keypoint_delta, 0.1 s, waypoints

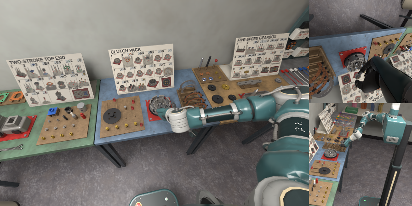R 82 560 401, 26 30 92, -65 76 -6, 8, tips 15 30 124, 15 63 126, 6 43 75, -10 40 66, -21 40 59. Base. Head -11 53. Camera 1524, 0 80 60, 100 0 0

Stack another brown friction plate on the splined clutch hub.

R503486518551520467537516481t500500500i500500500m500501498r500500500l500500500 B500500500 E497498
